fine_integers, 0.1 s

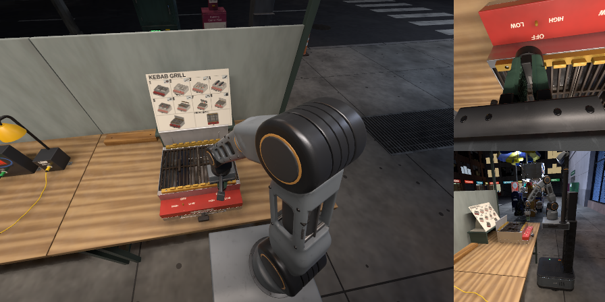R 350 128 204, 0 0 -100, -6 100 0, 11. Base. Head -8 50. Camera 16 155 802, 64 -9 -77, -14 -99 0
35006,12820,20367,-903,31392,-66,1096,0,0,0,-1423,8733

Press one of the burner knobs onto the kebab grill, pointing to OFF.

33941,13888,18260,-304,31380,-24,0,1,0,1,-1418,8733
